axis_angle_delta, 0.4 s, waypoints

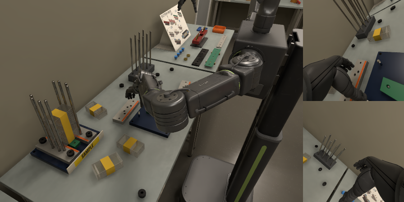R 435 -322 396, 0 0 -100, 100 0 0, 81, tips 13 -10 103, 18 89 104, 3 89 105, -11 90 102, -24 88 86. L 497 192 83, 1 0 -100, -85 52 -1, 72, tips 13 3 104, 18 -82 106, 4 -81 105, -10 -82 102, -23 -81 89. Base. Camera 103 882 691, 33 -72 -61, -91 -42 1

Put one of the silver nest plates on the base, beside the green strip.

right position: 0.0 0.0 0.0
left position: 4.4 0.8 -0.1; rotation: -0.01 0.02 1.00 26.0; gripper: 7.2; thumb: 0.0 0.0 0.0; index: 0.0 0.0 0.0; middle: 0.0 0.0 0.0; ring: 0.0 0.0 0.0; little: 0.0 -0.1 -0.1
base: 0.0 0.0 0.0
